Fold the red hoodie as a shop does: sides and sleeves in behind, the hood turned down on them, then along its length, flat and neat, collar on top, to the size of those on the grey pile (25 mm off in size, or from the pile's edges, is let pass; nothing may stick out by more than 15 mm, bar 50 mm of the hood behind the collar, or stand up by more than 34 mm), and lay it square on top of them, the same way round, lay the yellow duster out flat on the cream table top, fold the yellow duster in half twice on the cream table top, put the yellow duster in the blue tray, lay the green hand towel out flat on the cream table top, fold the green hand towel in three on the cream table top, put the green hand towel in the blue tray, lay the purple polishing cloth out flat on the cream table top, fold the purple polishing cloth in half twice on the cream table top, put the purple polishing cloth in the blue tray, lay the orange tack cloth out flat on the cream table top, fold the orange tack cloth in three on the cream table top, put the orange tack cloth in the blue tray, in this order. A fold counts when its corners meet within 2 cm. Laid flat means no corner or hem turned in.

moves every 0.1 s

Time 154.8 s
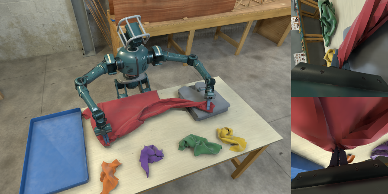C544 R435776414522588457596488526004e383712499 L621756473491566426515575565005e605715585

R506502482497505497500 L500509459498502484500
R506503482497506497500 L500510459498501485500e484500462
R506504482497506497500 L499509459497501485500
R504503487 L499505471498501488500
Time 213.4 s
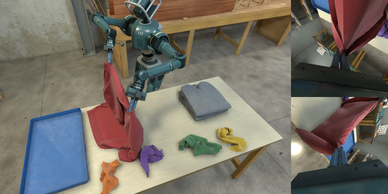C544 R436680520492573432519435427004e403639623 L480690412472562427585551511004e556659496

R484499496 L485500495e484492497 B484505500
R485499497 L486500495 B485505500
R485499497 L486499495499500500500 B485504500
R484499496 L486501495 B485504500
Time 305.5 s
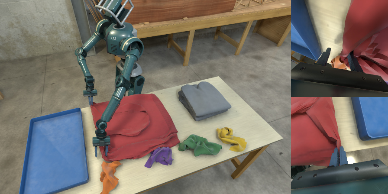C544 R384779509500585447409478464004e355709604 L427778392495582443593524526055e465692477

L506475514505500498500
L506472515506499498500
L507470516506499497500
L510473519506500497500
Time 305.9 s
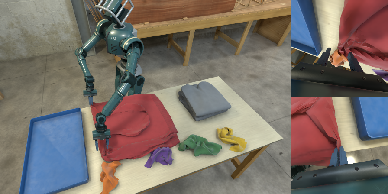C544 R384778509500585447409478464004e355709604 L430765399499586450594518529055e476679473

L519482526507500498500
L528491533507499499500
L531495535508499499500
L531495535508500498500
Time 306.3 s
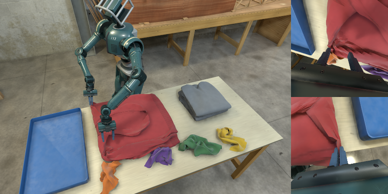C544 R384778509500585447409478464004e355709604 L441760413501591459594513532055e493672474

L531494536508500498500
L532494536507499498500
L532494535507499499500
L533494536508500499500
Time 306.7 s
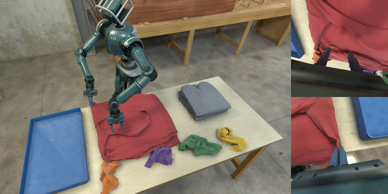C544 R384778509500585447409478464004e355709604 L454757429504595469594507533055e511671479

L533494536508500498500
L533494536508500498500
L532495535507500499500
L531498535507500499500e533506525
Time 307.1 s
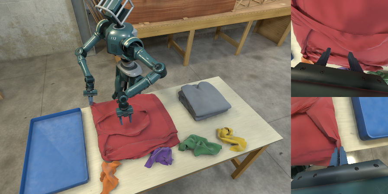C544 R384778509500585447409478464004e355709604 L467754443505597478594503534055e527672489

Re499498498 L529505534506500500500
L528511532505500502500e526504526
L528513532505500502500
L528513533504500503500
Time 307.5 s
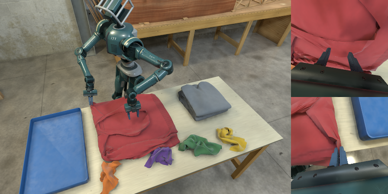C544 R384778509500585447409478464004e355708603 L481758459503599487594501534055e539674501

L528514533504500503500e523501531
L527515533504500502500
L527513533504500502500e518498531
L527512533504500503500
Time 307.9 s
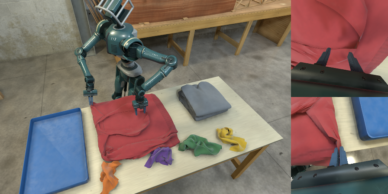C544 R384778509500585447409478464004e355708603 L493764474499600492594503534055e548673515

L526513533504500503500e514496531
L523514528504500502500
L513516515
L504518505
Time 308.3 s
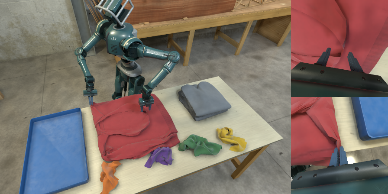C544 R384778509500585447409478464004e355708603 L502770486496600497594505534055e553671524

L500519501e497507492
L499519500
L500518499
L500516499
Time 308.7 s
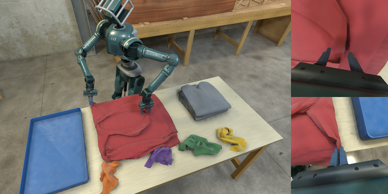C544 R384778509500585447409478464004e355708603 L502779486496600497594505534055e551674520

L500509500e498505497
hold
hold
L500500500500500500460
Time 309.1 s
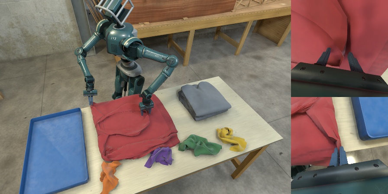C544 R384778509500585447409478464004e355708603 L502781486496600497594505534055e550676519

L500500500500500500460
L500500500500500500460
L500500500500500500460
L500500500500500500465
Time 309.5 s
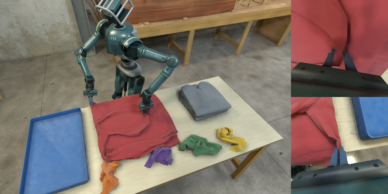C544 R384778509500585447409478464004e355708603 L502781486496600497594505534026e550676519

hold
hold
hold
hold
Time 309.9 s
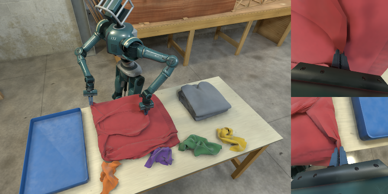C544 R384778509500585447409478464004e355708603 L502781486496600497594505534003e550676519

hold
L498496499
L492484496
L486473495e502496504
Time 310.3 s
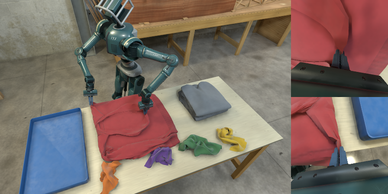C544 R384778509500585447409478464004e355708603 L500776485496600497594505534003e550675519

L484468495
L484468494
L485470494
L485471494e500500500
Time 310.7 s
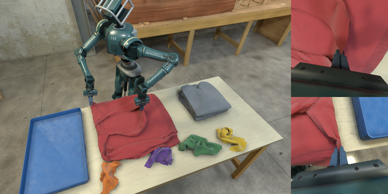C544 R384778509500585447409478464004e355708603 L493762482496600497594505534003e551672520

L485470494
L485469494
L485470495
L487475495e498502495
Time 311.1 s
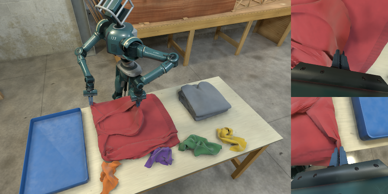C544 R384778509500585447409478464004e355708603 L486749480496600497594505534003e550672519

L493486497
hold
hold
hold
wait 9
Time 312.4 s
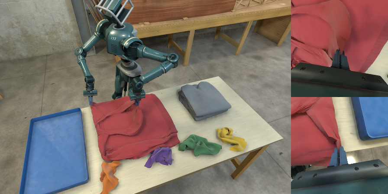C544 R384778509500585447409478464004e355708603 L485747479496600497594505534003e550672518

R500500500500500498500 L487486496500500501500
R500500499500500496500 L473473492499501502500
R500501499500501495500 L468469491499501502500
R500500499500501496500 L468470492500501502500e486504476
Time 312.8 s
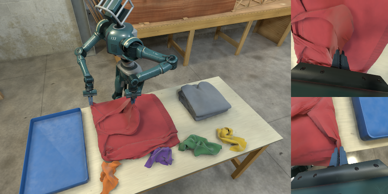C544 R384779509504584447408482464004e355708604 L476737476494600496594507533003e546672511

R500499500499500496500 L469470492500501503500
R499499500499500495500 L470470491499501503500
R500500500500501495500 L469469491499501502500
R500501499500501495500 L468468491499501502500
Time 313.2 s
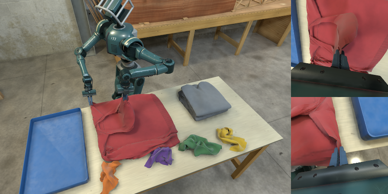C544 R384778509510584446407488465004e354708605 L462724472490599495594511532003e539673500

R501500500499500495500 L469469491499501502500
R501499501499500496500 L470469492499501503500
R501500500500500496500 L469469493499501503500
R500500499500501495500 L469470494499501503500
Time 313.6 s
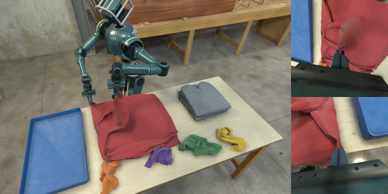C544 R385778509515582445406494465004e354709606 L449710468486599494594515530003e528670489

R500500499499501495500 L469470493
R500500500499500496500 L472472493499501502500
R500500501500500497500 L482483496
hold
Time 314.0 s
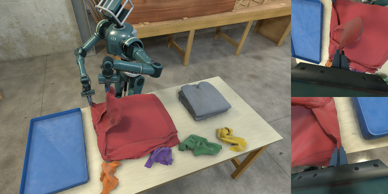C544 R384778508520581445406500466004e353709607 L437699466484598494594517529003e517667482

L501499500500500501500
L501500500
hold
hold
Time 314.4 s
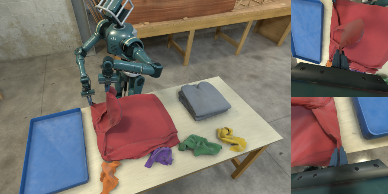C544 R385778508520581445406500466004e353709607 L437699466483598494594518529003e517667482

hold
R501500500
R502500501 B501500500
R503500501 B503499500
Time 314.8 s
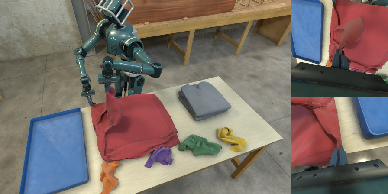C544 R385778508520581445406500466004e353709607 L437699466483598494594518529003e517667482

R503501502 B504498501
R504501502 B505498501
R505500503 B506498501
R506500503 B507498501
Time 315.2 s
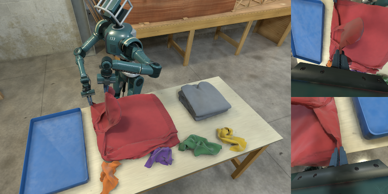C544 R385778509520581445406500466004e351710606 L435699465483598493594518529003e515667482

R507500503 B508498502
R508500504 B509497502
R509500504500501500500 B510497502
R510500504 B511496502
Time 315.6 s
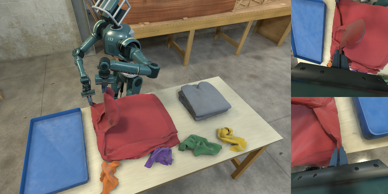C544 R385779508520581445406500466004e348711605 L432699463483598493594518530003e512667481

R510500504 B511496502
R511500505 B512496502
R512500506 B513496502
R513500505500501499500 B514495502
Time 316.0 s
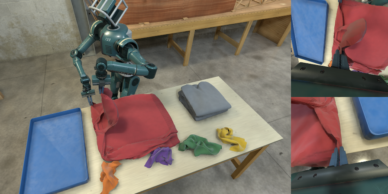C544 R385778509520581445406500466004e343713604 L428699462483598493594518530003e507667479

R512500505 B514495502
R513500506e502502500 B515495503
R513500506 B515495503
R515499506500501500500 B515495503
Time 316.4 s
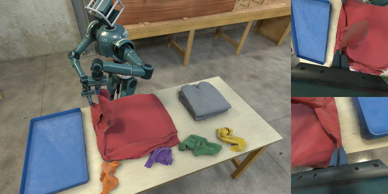C544 R385778508520581445406500466004e337715602 L423699460483598493593518531003e502667478

R514500507 B515495503
R515500507 B516495503
R514500506 B516495503
R514500506 B516495502
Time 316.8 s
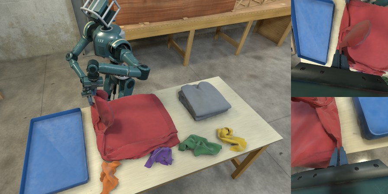C544 R385778508520581445406500466004e332718599 L417699456483598493593518532003e496667476

R514500506500501500500 B515495502
R514500506 B515495503
R514500506 B515495503
R513500506 B515495503
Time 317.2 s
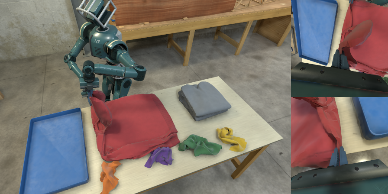C544 R385778508520581444406500466004e328721596 L411699454483598493593518533003e490667474

R512500505 B514495502
R512500506501501500500 B513495502
R512500505e504503498 B513496502
R511500505 B512496503
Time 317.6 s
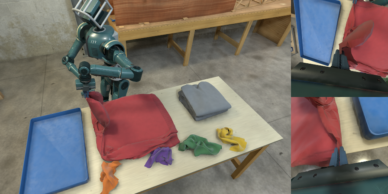C544 R385778508520581445406500466004e324723593 L406699452483598493593518533003e485667472

R510500504 B512496502
R510500504 B511496502
R509500504 B510497502
R508500504500501500500 B509497502
